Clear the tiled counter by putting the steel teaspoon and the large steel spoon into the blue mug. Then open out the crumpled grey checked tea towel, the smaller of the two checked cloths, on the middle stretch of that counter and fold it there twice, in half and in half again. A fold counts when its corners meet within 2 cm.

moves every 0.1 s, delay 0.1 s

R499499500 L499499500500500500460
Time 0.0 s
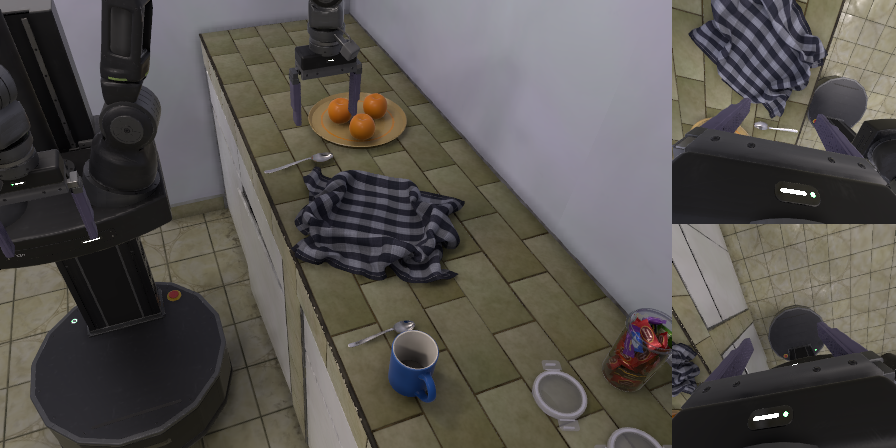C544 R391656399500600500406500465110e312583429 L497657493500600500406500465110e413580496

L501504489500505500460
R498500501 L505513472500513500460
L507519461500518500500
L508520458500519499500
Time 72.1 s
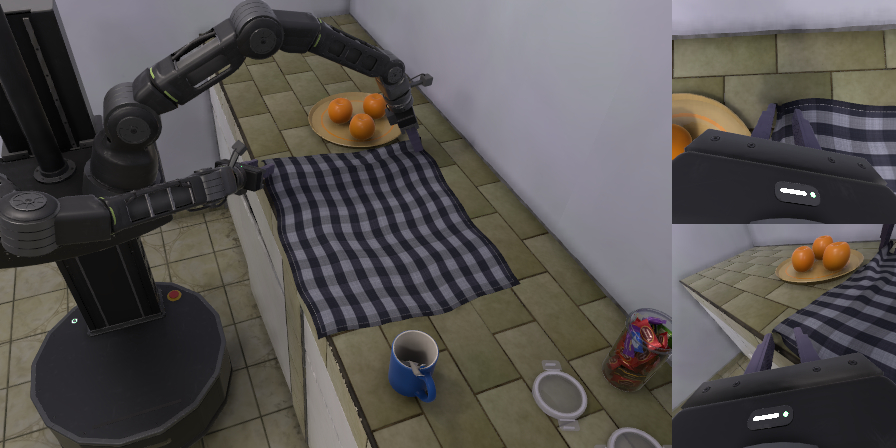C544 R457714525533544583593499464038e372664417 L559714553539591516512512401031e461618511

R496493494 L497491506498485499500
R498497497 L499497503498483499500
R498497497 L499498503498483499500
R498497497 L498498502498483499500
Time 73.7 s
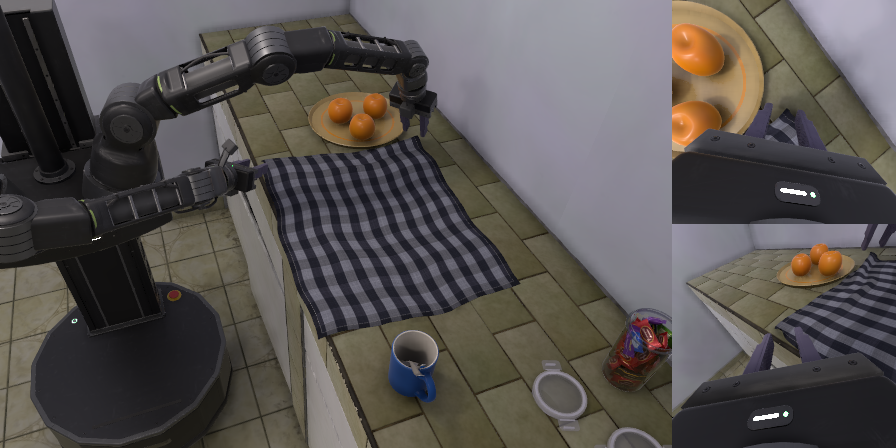C544 R455708517533544583593500464038e367659410 L558709559519593533587500450040e468628504

hold
hold
hold
R498500500
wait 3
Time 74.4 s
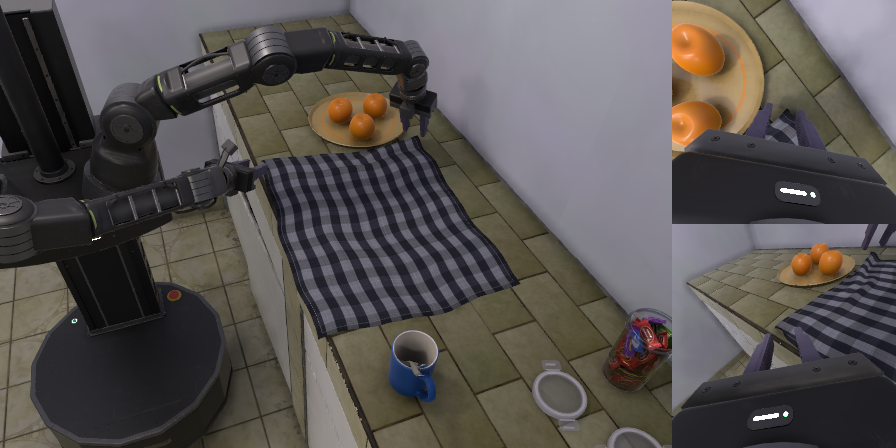C544 R454709517533544584593500464038e367659410 L558709559519593533587500450040e468628504

R503502522498500501504 L501503500
R508507542495499502500 L503509500
R509514544495499502500 L503517501
R507518532497500501500 L501520500
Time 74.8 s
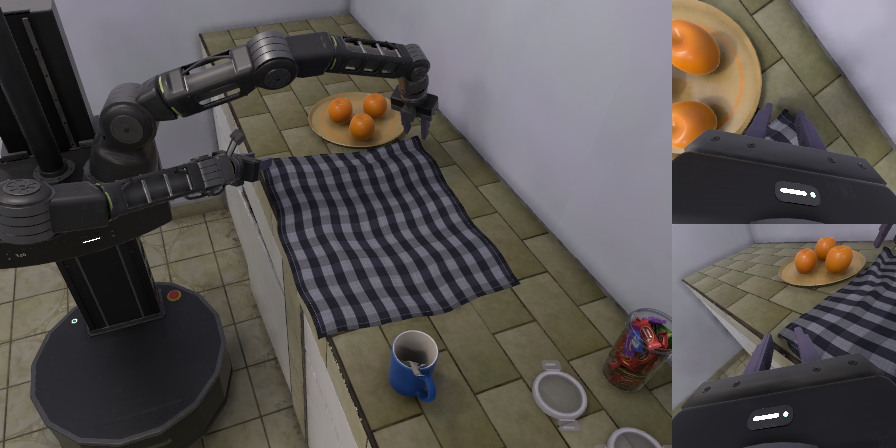C544 R457711529530549582594500465038e372656418 L559712559519593533587500450040e469631504

R504517517 L499517498
R500514506 L499512499
R499508501 L499507499
hold
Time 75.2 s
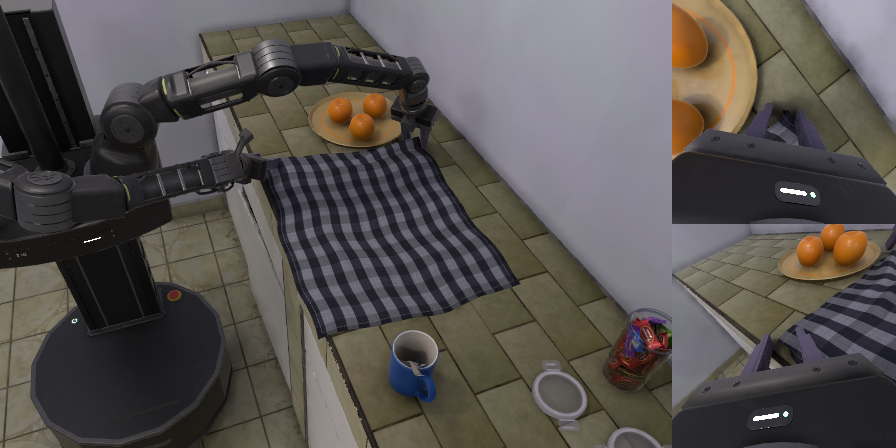C544 R459717535531550581594500465042e376659427 L559719559519593533587500450040e470635504

hold
R499503499499499501460 L499501500500500500460
hold
hold
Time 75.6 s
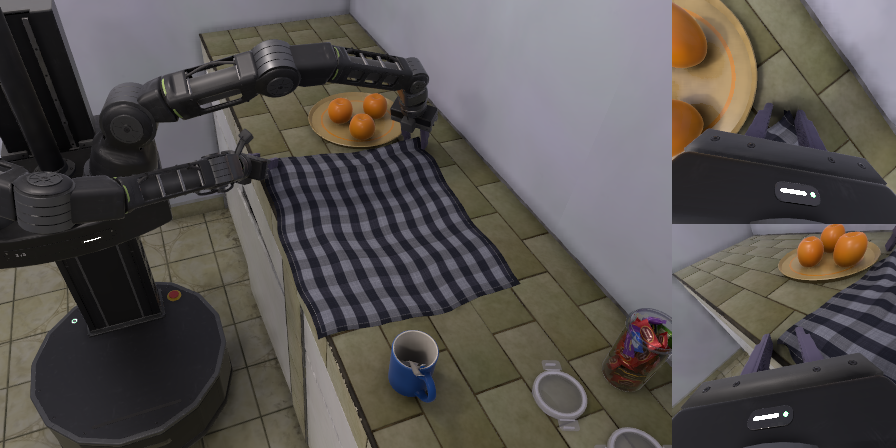C544 R459717535530550581594500465041e376660427 L559719559519593533587500450040e470635505

L498501500
hold
R497503501
hold
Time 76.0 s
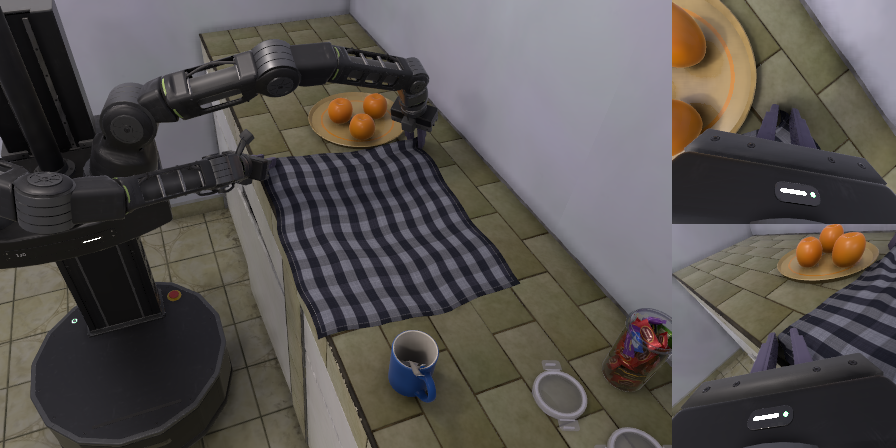C544 R459717535531550581594499465019e376660427 L560719559519593533587500450017e470635504

hold
hold
hold
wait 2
R497503501499500500500
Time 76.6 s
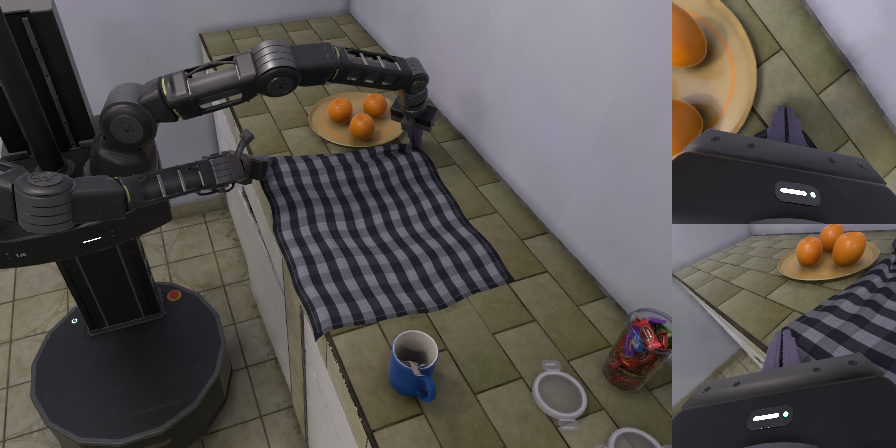C544 R459717535530550581594500465002e376660427 L559719559519593533587500450003e470635504

L498500500
R500494498500500502500 L499491498497502495500
R503481494502500505500 L500479494494506489500
R507468489503501506500 L501467487492508485500
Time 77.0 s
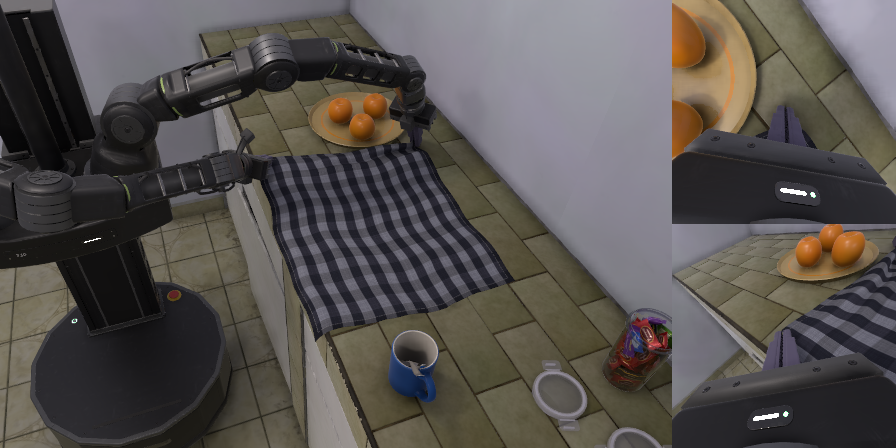C544 R460716535530550581594502465002e376659427 L560717558525592530585494448003e469632504

R508464484503501506500 L503462482492508485500
R510467481503505508500 L505466480496511490500
R510473481503511510500 L505473481501515497500
R510477480502515510500 L504476481505517502500
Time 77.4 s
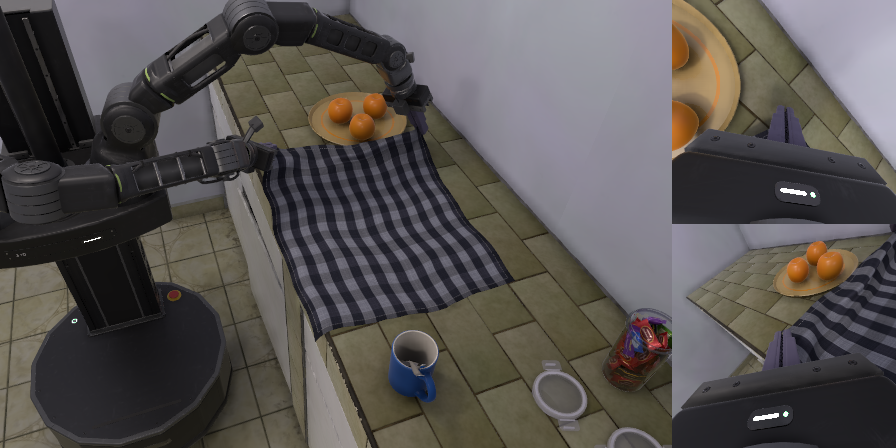C544 R464701527529550582590514459002e376653425 L562702550544588517573476437003e460613506

R509476478502516510500 L505476479506517503500
R509475476502516510500 L506475477506517503500
R510475474502516511500 L507474474506518503500
R511476473501515511500 L507474473506518502500
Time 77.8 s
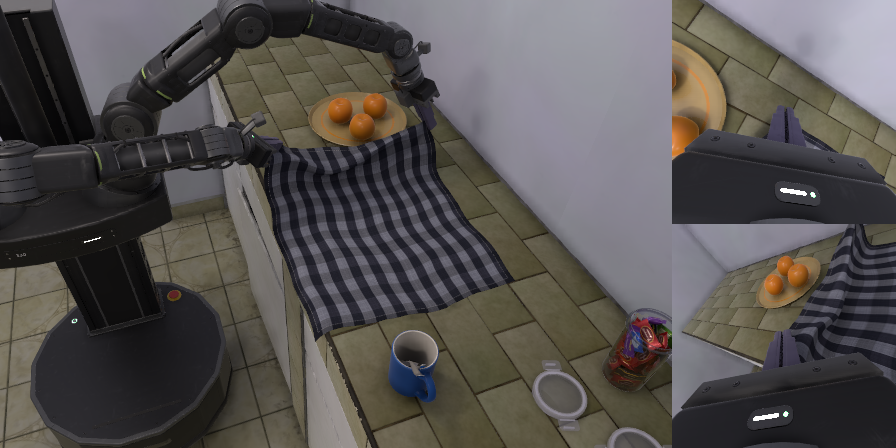C544 R469691517541552575574529440002e372639421 L565692541544589513555485418003e457609504

R511476473501515510500 L507476473506518502500
R510477473502516510500 L507477473507518502500
R510479473503517509500 L506478474507517502500
R510481474503517508500 L506480475506517502500
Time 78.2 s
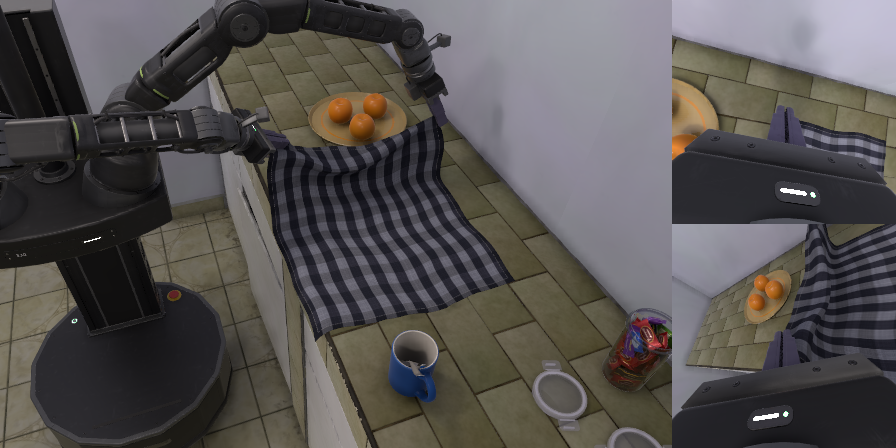C544 R474681505549558566552541425002e368625422 L568682529545589510530495405003e456607501

R509482475504517508500 L506481476506517501500
R509483474504517508500 L506482474506517500500
R509483473504517508500e493485507 L505482474507517500500
R509484473504517508500e494486508 L505484474507517501500
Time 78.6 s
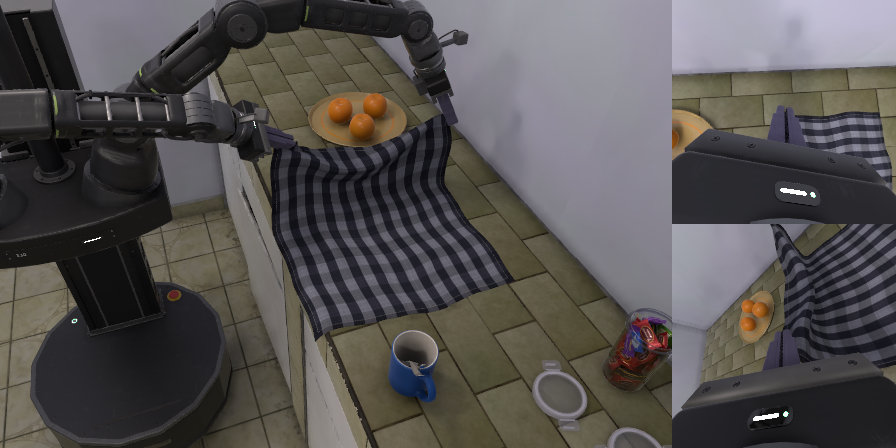C544 R479673493557560556526551418002e363615424 L571673517545589507505505400003e457607499

R509487473504517508500 L506486473506518501500
R509489474504517507500 L505489474506517501500
R508493474503517507500 L504492475506517501500
R508496473504517507500 L505495474506517500500
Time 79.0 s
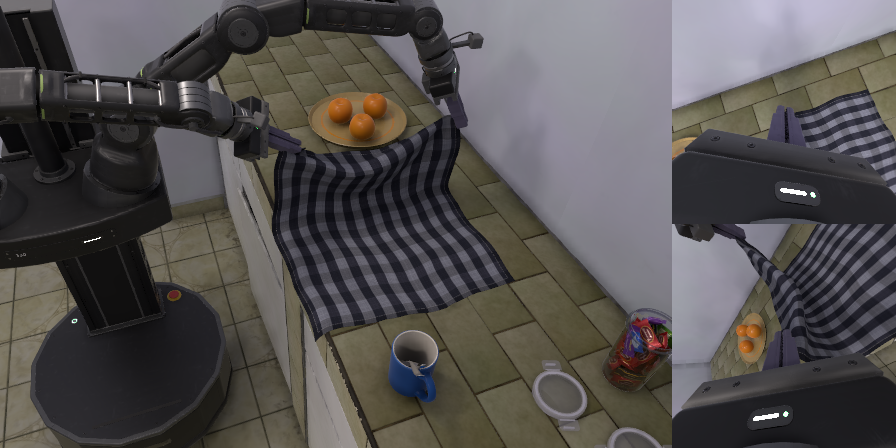C544 R483668481563564544498558418002e360609428 L574668506545589504478515404003e458608496

R508499472505517506500 L505499474507517500500
R508503471506517504500 L505504472507518500500
R508508471506518503500 L505507471507517499500
R508513471506518502500 L504511472506517499500
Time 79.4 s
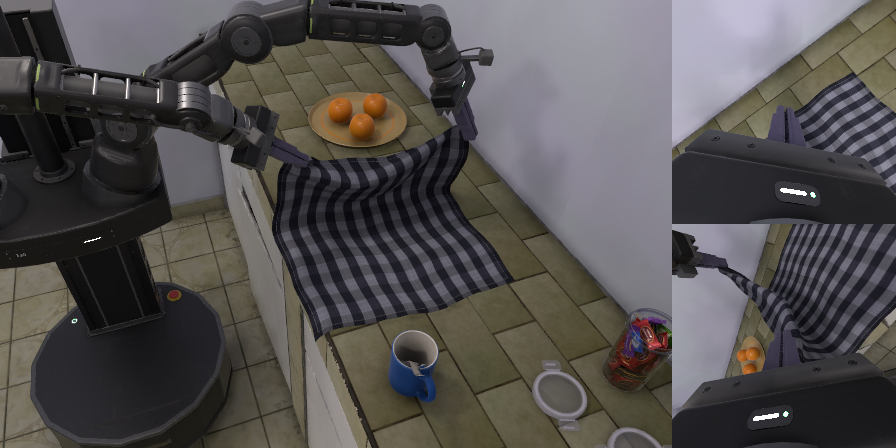C544 R487669469567566533473563427002e359606431 L577669494546589501454525415003e461611493

R508516472507518501500 L504515472506517499500
R508518471507518502500 L504518472506517499500
R507520471506518502500 L503520472507517499500
R507520471506518502500 L504520473507517498500
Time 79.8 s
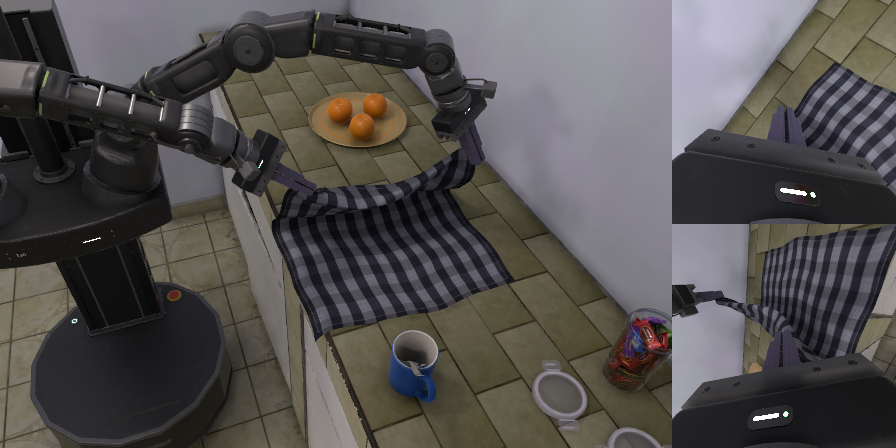C544 R492677456572566521453569445002e361607434 L579677481546589498434533432003e463614490

R506519471507518502500 L504519472506517498500
R506520470506517502500 L504519472506517499500
R507521469505516501500 L505520470506516498500
R508524465504513501500 L507523466503512496500
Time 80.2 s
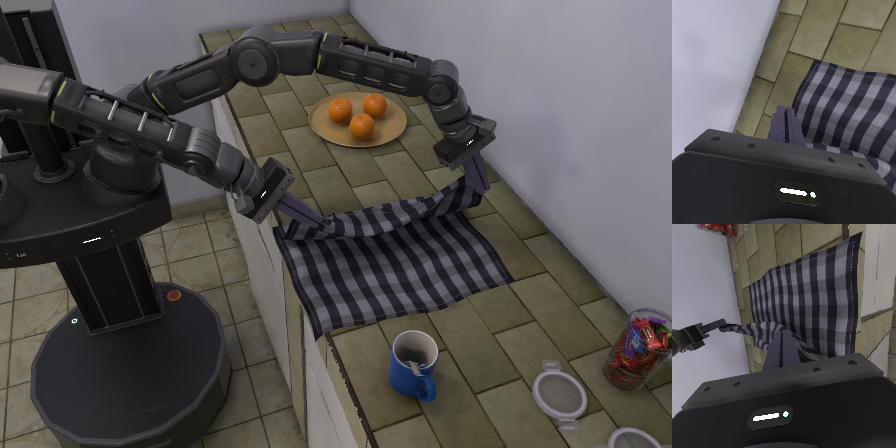C544 R495686442574567508439572466002e364610437 L582686468547588494420540455003e465619486

R508526460502509500500 L508526462500508493500
R509528456501506499500 L509527459498506491500
R509528454500505499500 L510527459498505491500
R508527456500505500500 L510526459497505491500
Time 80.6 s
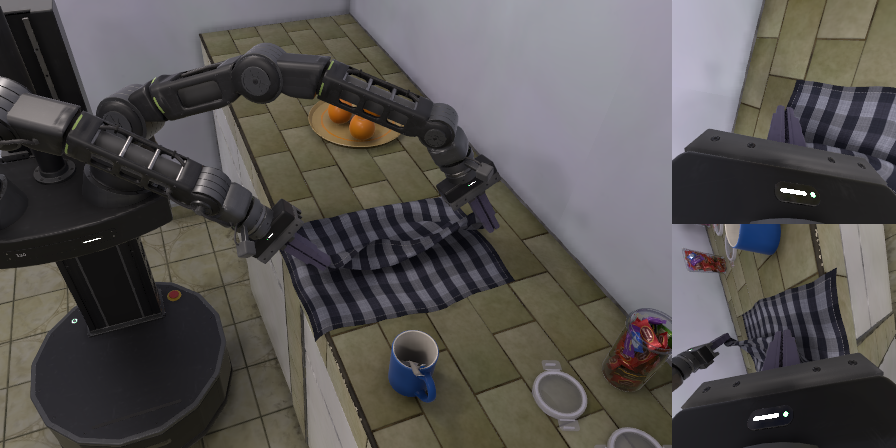C544 R500698424574567500435572477002e370619434 L586698451555583489419548466003e468624480

R508526458500505500500 L510525461497505491500
R505518471500504500500 L506517474498503493500
R501508487 L502507488
R499500498499501499500 L499500498
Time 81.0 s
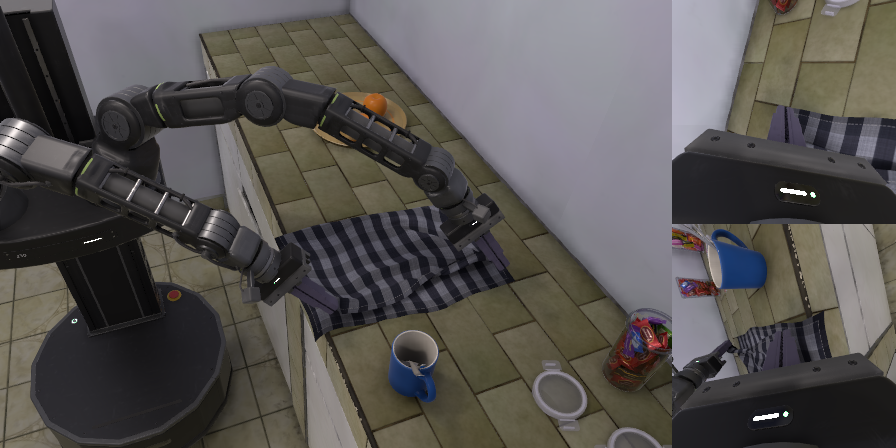C544 R503708409574567496433572481002e374634428 L590708437562576483423556468003e470632474

hold
hold
R498499500
hold
hold
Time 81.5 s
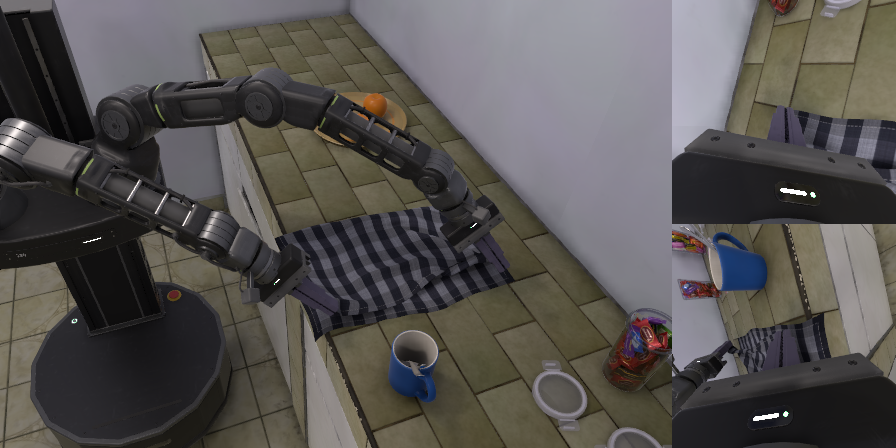C544 R503708408574567495434572481002e374634428 L590708436562576483423555468003e470633473

hold
R498497501 L498497501
hold
hold
hold
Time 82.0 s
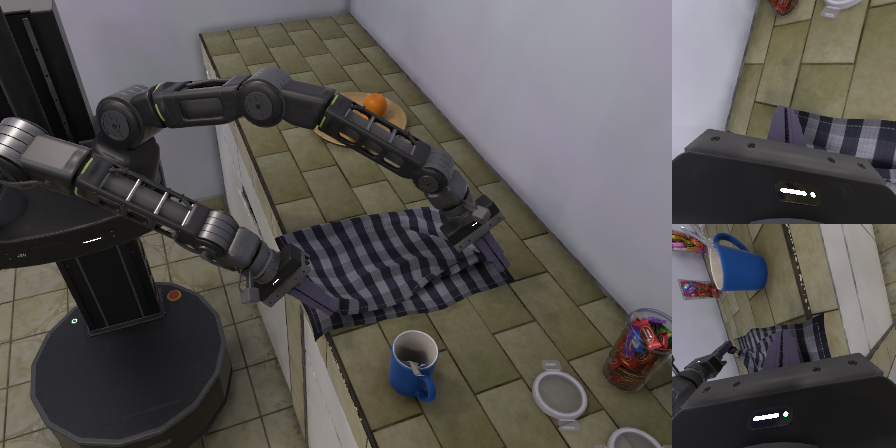C544 R503708408574567495434572481002e374634428 L590708436562576483423556468003e470633474

hold
R489504495 L506504499
R481509489 L512508497
R486507492 L508506498
R494501498 L502500500
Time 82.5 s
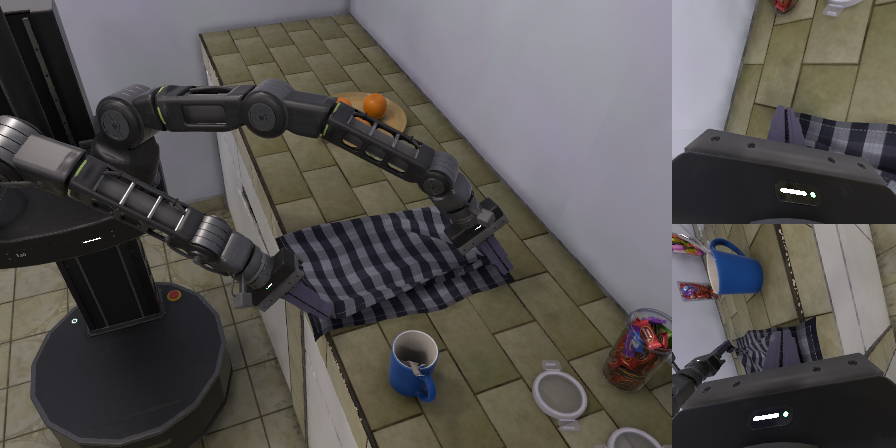C544 R499710406575566495434573481002e371631425 L593710436562577483423555468003e471641472

hold
hold
hold
hold
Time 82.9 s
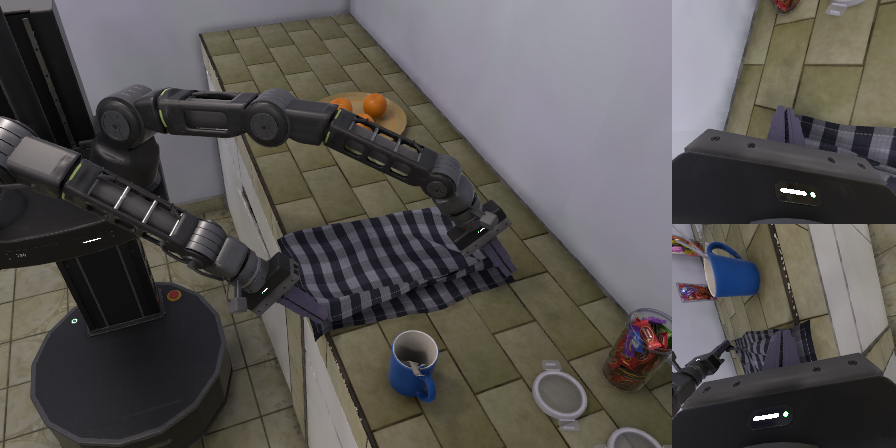C544 R498711405574567495434573481002e371631424 L594710436562576483423555468003e472643472

R499504500 L496504501
R499509500 L494509501
R499511500 L493511500
R499509500500500500526 L492510500500501500525
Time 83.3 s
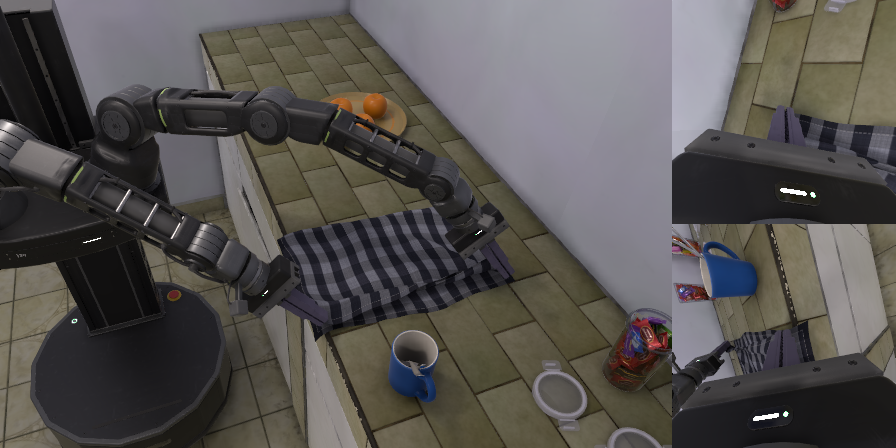C544 R498713405574567495434572481002e371632424 L593713436562576483423555468003e471642472

hold
R499498501 L497498501
R499495501 L498495501
R498494501 L498495501
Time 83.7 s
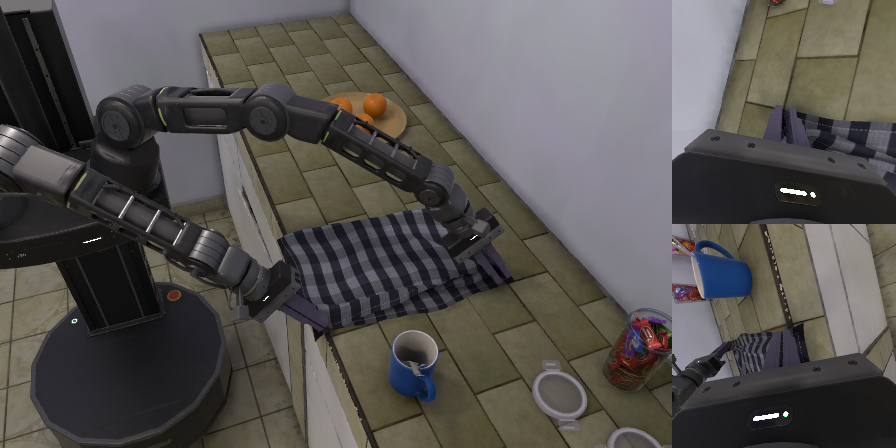C544 R498715405574567495434572481005e372634424 L592715436562576482423555469014e471640473

R498494501 L498496500
R499495501 L498496500
hold
R498496501 L498496501
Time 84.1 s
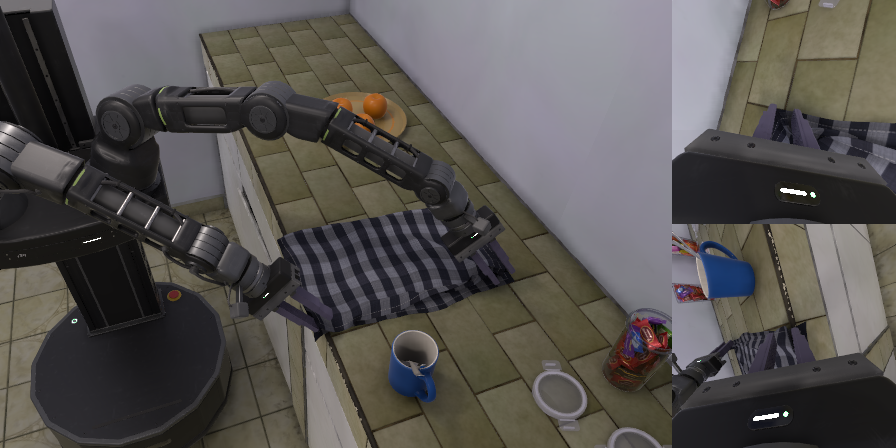C544 R498713405574567495434572481028e372633424 L592714435562576482423555469028e471639473

R498484500 L498484501
R499471500 L498470501
R498466501 L498463501
R498469501 L498467501
